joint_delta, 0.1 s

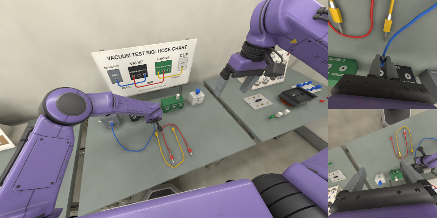R joints 154 67 60 112 -2 -141 99, 382 -306 434, 0 0 -100, 0 100 0, 94. L joints 111 -6 41 83 88 51 -104, 542 -16 66, 31 4 -95, -12 99 0, 16. Torso joints 805. Base. Head -10 50. Camera 126 -15 696, 63 -11 -77, -18 -98 0

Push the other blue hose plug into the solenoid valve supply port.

R501500500500501500500500 L477493495457504505485484 B500500500 E500500
